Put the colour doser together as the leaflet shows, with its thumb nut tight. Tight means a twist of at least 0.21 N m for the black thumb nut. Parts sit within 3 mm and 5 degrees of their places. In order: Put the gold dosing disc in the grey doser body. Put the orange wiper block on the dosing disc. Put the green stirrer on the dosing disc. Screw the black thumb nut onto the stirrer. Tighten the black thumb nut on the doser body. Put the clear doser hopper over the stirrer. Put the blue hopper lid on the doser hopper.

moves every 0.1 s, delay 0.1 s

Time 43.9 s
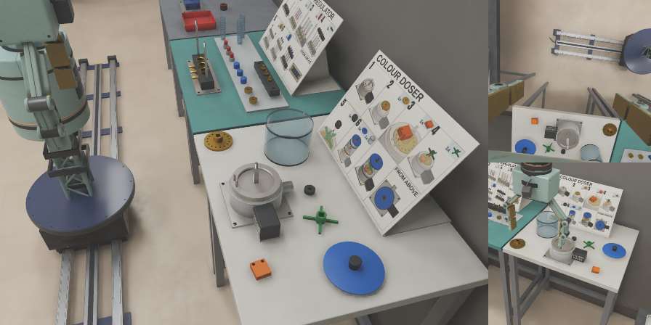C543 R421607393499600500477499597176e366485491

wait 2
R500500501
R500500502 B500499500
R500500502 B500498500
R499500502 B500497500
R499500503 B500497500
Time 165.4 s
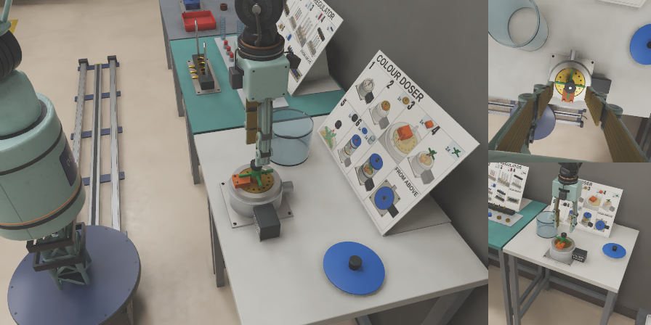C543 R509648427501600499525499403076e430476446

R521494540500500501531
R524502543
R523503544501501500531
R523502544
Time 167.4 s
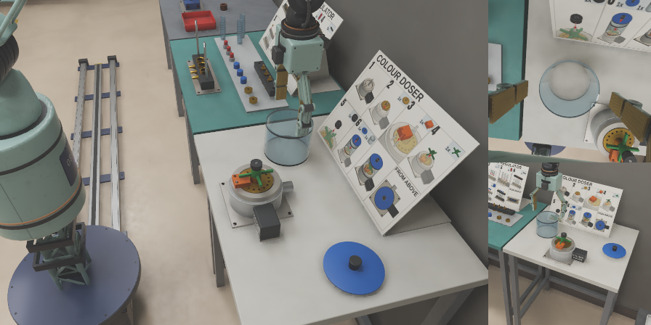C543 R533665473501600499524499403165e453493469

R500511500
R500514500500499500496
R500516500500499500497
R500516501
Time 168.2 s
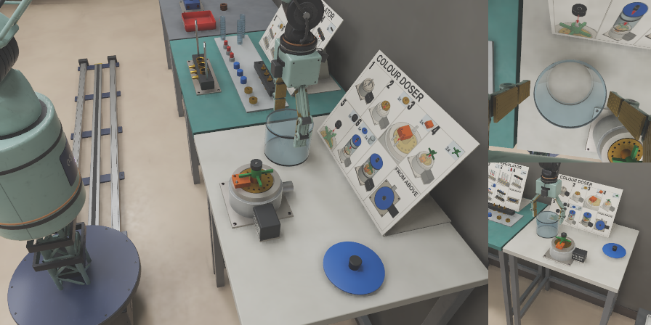C543 R533675473500600499524499403159e459498469

R500501500
hold
hold
R500500500500499500489
hold
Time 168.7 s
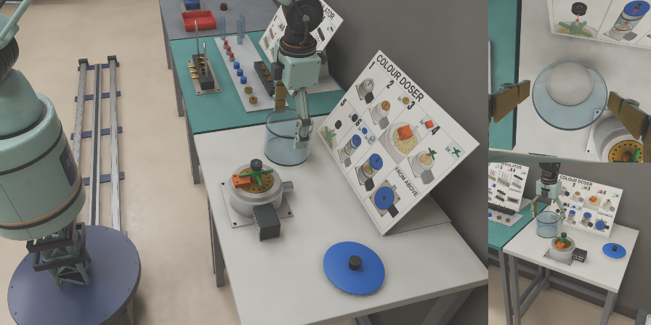C543 R533675473500600499524499403159e459498469

hold
hold
R500500500500501500492
hold
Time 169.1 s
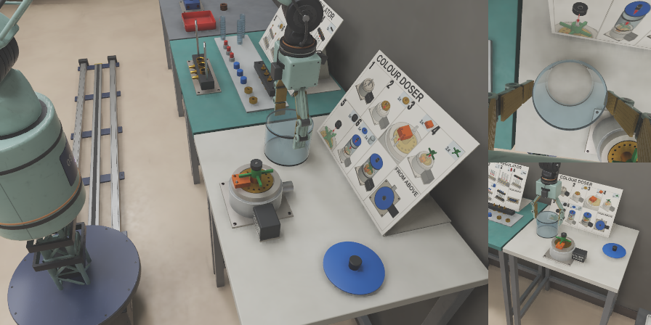C543 R533675473500600499525499403145e459498469

hold
hold
R500500500500499500470
hold
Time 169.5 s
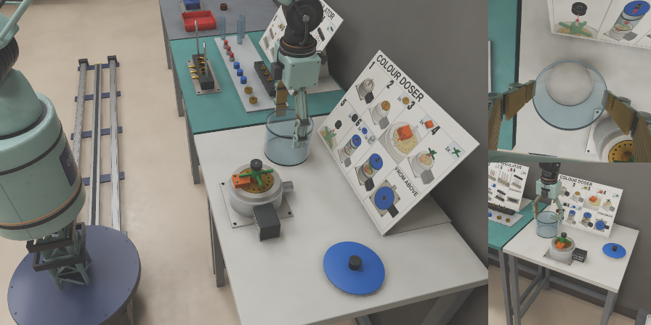C543 R533675473500600499525499403134e459498469

hold
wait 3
R500496500
R500491500
R500485500
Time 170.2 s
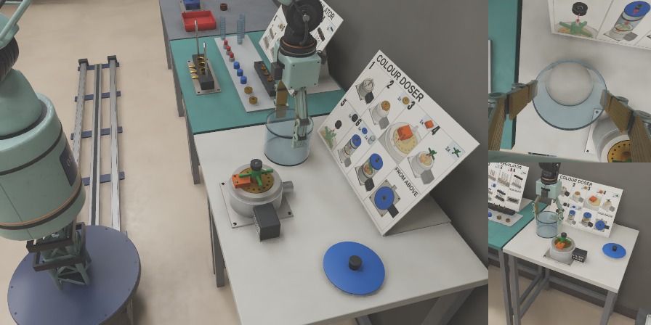C543 R533674473500600499525499403133e458497469

R500481500
R500475500
R500470500
R500466500
